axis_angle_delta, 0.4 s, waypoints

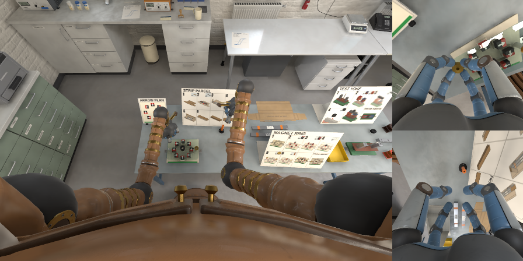R 626 -237 236, 0 0 -100, 71 -71 0, 46, tips 0 -32 179, 32 0 179, 0 33 179, -32 0 179. L 560 186 108, 0 0 -100, 23 -97 0, 25, tips 0 23 179, 22 0 179, 0 -22 179, -22 0 179. Base. Head 0 63. Camera 100 0 1106, 45 0 -89, 0 -100 0

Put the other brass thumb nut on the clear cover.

right position: 0.0 0.0 0.0; gripper: 4.5; index: 0.0 0.0 0.0; middle: 0.0 0.0 -0.1; ring: 0.0 0.0 0.0
left position: -3.6 0.4 -0.2; rotation: 0.00 0.02 1.00 21.5; gripper: 1.0; thumb: 0.0 -0.8 -0.4; index: -1.2 0.0 -0.6; middle: 0.0 1.2 -0.6; ring: 1.1 0.0 -0.5
base: 0.0 0.0 0.0
